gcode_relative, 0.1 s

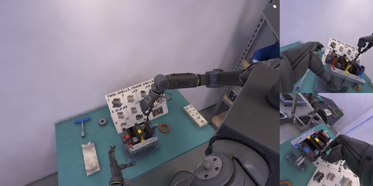R 464 -33 279, -1 0 -100, 30 96 0, 2, tips 13 29 104, 13 50 105, 5 38 53, -9 36 47, -18 35 43. L 417 206 227, 13 -92 -36, -98 -7 -20, 81, tips 12 25 95, 18 -104 95, 3 -104 96, -10 -104 93, -24 -101 75. Base. Camera 138 363 976, 48 -50 -72, -75 -66 -4

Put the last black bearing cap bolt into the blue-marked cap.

T1 G91 G1 X0.3 Y0.1 Z-2.4 A0.0 B0.0 C0.0 S0.1
